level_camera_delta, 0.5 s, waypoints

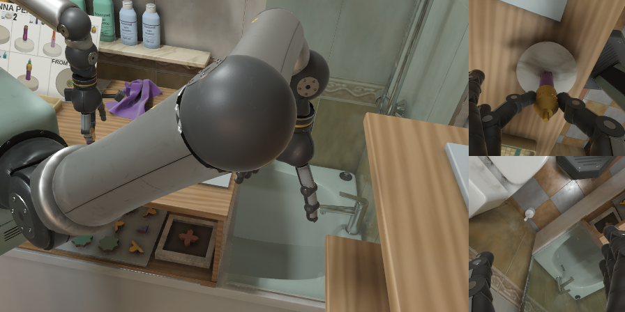R 133 537 608, 0 100 0, -74 0 67, 126, tips 0 -75 145, 23 74 147, 0 74 147, -23 74 147. L -323 739 1022, -1 100 0, 8 0 -100, 21, tips 0 20 145, 23 -79 145, 0 -19 146, -23 -78 145. Base. Camera 863, 6 61 79, 100 -10 0

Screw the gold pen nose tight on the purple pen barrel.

R499500500500500500500 L499501500500501500502t500501500i500500500m500498500r500500499 B500500500
